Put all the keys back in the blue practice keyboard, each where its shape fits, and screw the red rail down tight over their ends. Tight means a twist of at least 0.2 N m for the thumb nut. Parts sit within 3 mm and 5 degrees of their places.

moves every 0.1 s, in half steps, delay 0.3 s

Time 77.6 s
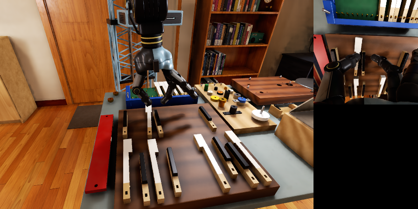C531 R499567370507600503598493516029t500473676i530625657m500525678r470625657e475404433

R496502392e508566465
R497504395
R497510416
R500520451
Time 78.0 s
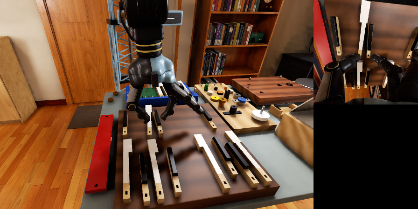C531 R498567347508600503598492517029t500473676i530625657m500525678r470625657e474417425

R501518479
R501508494
hold
R499500502498500499500
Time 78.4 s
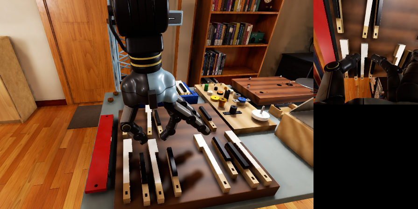C531 R497569329508600503598492517029t500473676i530625657m500525678r470625657e476431418

hold
hold
hold
R498512503
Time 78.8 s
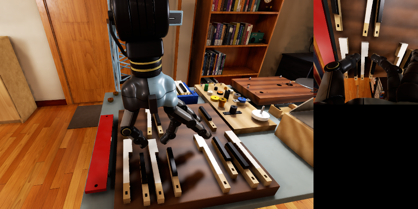C531 R498570328508600502598492517029t500473676i530625657m500525678r470625657e476432418

R497526505
R497532505
R499526502
R500516500
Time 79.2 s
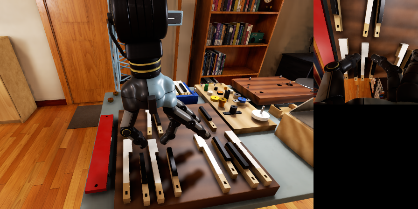C531 R497572329508600502598492517029t500473676i530625657m500525678r470625657e475433418

R500510500
hold
R502504501
Rt500499501
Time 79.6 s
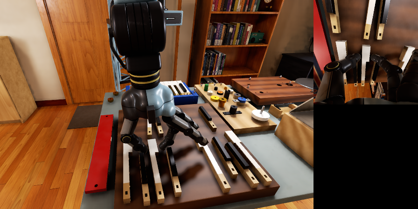C531 R497577329508600502598492517029t500473675i530625657m500525678r470625657e475436417

hold
Rt500500501m500498500
Rt500504500m500495500
Rt500505500
Rm500495500
Rt500505500m500495500
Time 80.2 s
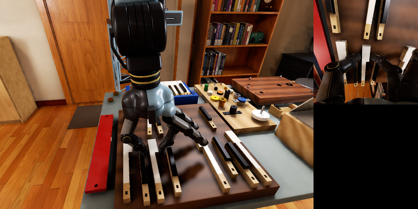C531 R497577329507600502598492517027t500473676i530625657m500523678r470625657e475436417

Rt500502500m500499500
Rt500504498i500498502m500493497r500498502
Rt500509497i500493506m500485494r500493506
R502500501t500513495i500493506m500480491r500493506
R502486501i500492506m500481492r500492506
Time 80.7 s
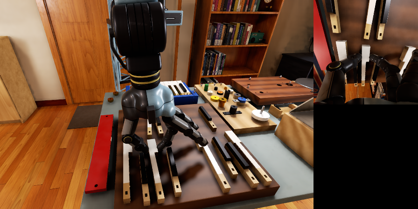C531 R497577329507600502598492517020t500477676i530625657m500520678r470625657e475436417

R501468503i500492506r500492506
R498444518i500492506r500492506
R498434538i500492505m500482493r500492505
R498452572i500492505r500492505
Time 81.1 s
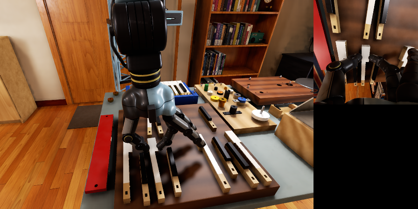C531 R497575329508600502598492517017t500478675i530616664m500518677r470616664e475435417

R498480599i500492505r500492505
R498496614i500492505r500492505
R497498616i500492504r500492504
R495498615
